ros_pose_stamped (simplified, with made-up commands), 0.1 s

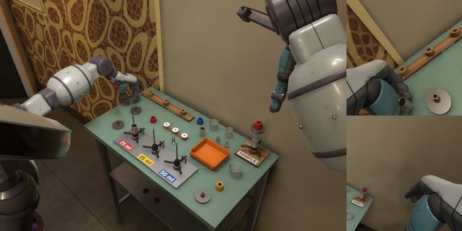R 678 -143 544, 0 0 -100, 100 0 0, 119, tips 21 -13 152, 30 130 154, 6 130 155. L 759 705 35, 0 -1 -100, -100 0 0, 17, tips 22 -37 153, 34 -73 155, 9 -76 155. Base. Camera 120 -386 934, 50 59 -63, 75 -66 -2
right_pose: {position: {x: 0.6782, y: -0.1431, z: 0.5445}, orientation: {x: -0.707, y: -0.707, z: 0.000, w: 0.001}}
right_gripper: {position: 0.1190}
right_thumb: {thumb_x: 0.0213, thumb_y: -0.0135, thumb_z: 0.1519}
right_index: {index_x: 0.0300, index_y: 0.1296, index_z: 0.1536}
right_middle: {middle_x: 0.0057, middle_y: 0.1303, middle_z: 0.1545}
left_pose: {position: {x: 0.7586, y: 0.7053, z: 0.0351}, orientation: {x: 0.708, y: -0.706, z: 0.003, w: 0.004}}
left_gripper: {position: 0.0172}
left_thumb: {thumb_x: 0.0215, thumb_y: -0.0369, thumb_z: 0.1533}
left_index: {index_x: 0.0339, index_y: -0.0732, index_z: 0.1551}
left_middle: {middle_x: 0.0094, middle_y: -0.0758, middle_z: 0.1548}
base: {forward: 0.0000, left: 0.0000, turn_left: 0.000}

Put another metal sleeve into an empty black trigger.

right_pose: {position: {x: 0.6783, y: -0.1430, z: 0.5445}, orientation: {x: -0.707, y: -0.707, z: 0.000, w: 0.001}}
right_thumb: {thumb_x: 0.0213, thumb_y: -0.0134, thumb_z: 0.1520}
left_pose: {position: {x: 0.7571, y: 0.7021, z: 0.0411}, orientation: {x: 0.708, y: -0.706, z: 0.003, w: 0.004}}
left_gripper: {position: 0.0022}
left_thumb: {thumb_x: 0.0215, thumb_y: -0.0419, thumb_z: 0.1524}
left_index: {index_x: 0.0328, index_y: -0.0716, index_z: 0.1540}
left_middle: {middle_x: 0.0093, middle_y: -0.0743, middle_z: 0.1541}
